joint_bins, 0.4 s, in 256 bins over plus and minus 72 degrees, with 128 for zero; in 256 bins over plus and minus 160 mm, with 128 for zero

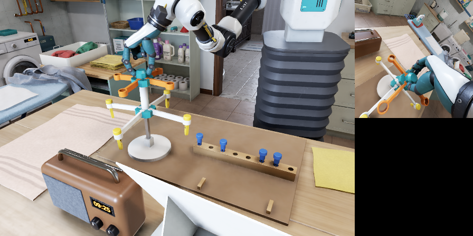R joints 49 26 72 -16 -106 57, 528 -532 296, 1 1 -100, 14 -99 -1, 30, tips 16 24 124, 24 67 125, 6 70 125, -10 41 57, -21 40 52. Torso joints 463. Base. Camera 1230 -237 553, -84 -23 -49, -24 97 -4

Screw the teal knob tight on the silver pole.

147 121 92 111 119 168 40 128 128 128 128 128 128 128 128 128 127 129 127 128 128 128 128 128 128 128
